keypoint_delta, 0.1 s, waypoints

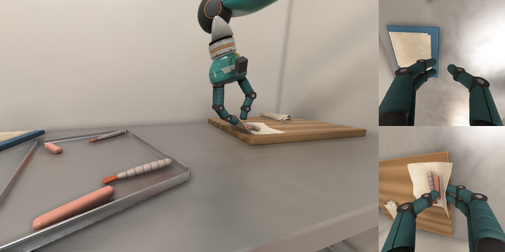R 123 55 376, 30 95 6, -94 30 -17, 13, tips 0 -15 145, 12 15 146, -12 15 146. L -423 23 203, -6 98 20, 29 21 -93, 21, tips 0 20 145, 12 -19 147, -12 -18 147. Base. Head -18 12. Camera 958, 0 21 98, 100 0 0

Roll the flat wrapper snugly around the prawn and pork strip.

R490500500503499499514497501t500505498i500497499m500497499 L500500500502501496499499505t500500500i500500500m500500500 B500500500
